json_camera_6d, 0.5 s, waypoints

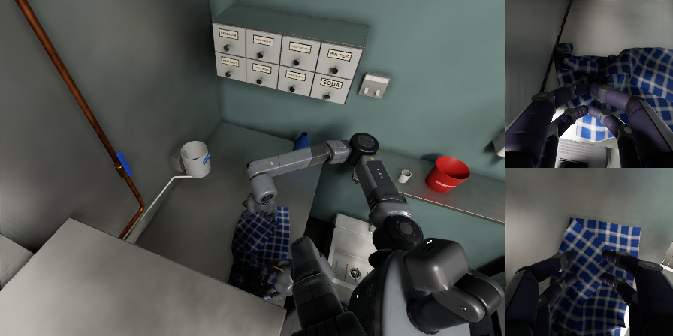R 30 191 1101, -3 46 89, 100 -2 4, 42, tips 22 -30 176, 22 31 176, -22 31 176, -22 -31 176. L 43 415 942, -56 43 71, 22 -75 62, 0, tips 22 9 174, 22 -8 173, -22 -9 174, -22 8 174. Camera 1078, 1 -64 -77
{"right": {"position": [0.030, 0.191, 1.101], "rotation": [-0.035, -0.890, 0.454, 0.999, -0.018, 0.040], "gripper": 0.042, "thumb": [0.022, -0.030, 0.176], "index": [0.022, 0.031, 0.176], "middle": [-0.022, 0.031, 0.176], "ring": [-0.022, -0.031, 0.176]}, "left": {"position": [0.043, 0.415, 0.942], "rotation": [-0.799, -0.508, -0.321, 0.225, -0.748, 0.624], "gripper": 0.000, "thumb": [0.022, 0.009, 0.174], "index": [0.022, -0.008, 0.173], "middle": [-0.022, -0.009, 0.174], "ring": [-0.022, 0.008, 0.174]}}

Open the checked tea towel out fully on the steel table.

{"right": {"position": [0.105, 0.170, 1.149], "rotation": [0.500, -0.810, 0.305, 0.853, 0.401, -0.334], "gripper": 0.043, "thumb": [0.022, -0.031, 0.176], "index": [0.022, 0.032, 0.176], "middle": [-0.022, 0.031, 0.176], "ring": [-0.022, -0.031, 0.176]}, "left": {"position": [0.012, 0.413, 0.956], "rotation": [-0.778, -0.487, -0.398, 0.156, -0.763, 0.627], "gripper": 0.003, "thumb": [0.022, 0.011, 0.176], "index": [0.022, -0.011, 0.176], "middle": [-0.022, -0.011, 0.176], "ring": [-0.022, 0.012, 0.176]}}
